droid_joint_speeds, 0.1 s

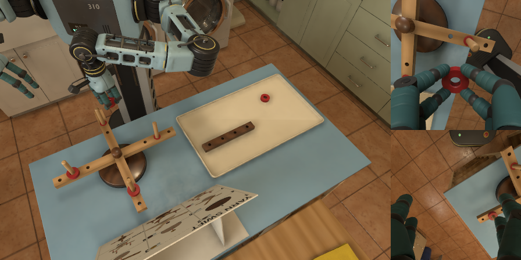R joints 93 43 -64 109 -78 115 160, 411 -158 1106, 0 0 -100, 0 100 0, 112, tips 19 -66 131, 19 66 131, -19 66 131, -19 -66 131. L joints 87 38 -75 123 95 -102 131, 360 92 1010, 0 1 -100, -70 -72 0, 12, tips 19 13 130, 19 -15 130, -19 -15 131, -19 13 130. Torso joints 682. Base. Camera 903 401 1689, -55 -3 -83, -6 100 1

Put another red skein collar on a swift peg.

[0.00, 0.00, 0.00, 0.00, 0.00, 0.00, 0.00, 0.00, 0.000, 0.000, 0.000, 0.000, 0.000, 0.000, 0.000, 0.000, 0.000, 0.000, 0.000, 0.000, 0.00, -0.35, -0.10, -0.24, -0.10, 0.06, 0.10, 1.00, 0.000, 0.000, 0.000, 0.000, -0.010, 0.000, 0.000, 0.000, 0.000, 0.000, 0.000, 0.000, 0.000, 0.000, 0.000, 0.00]
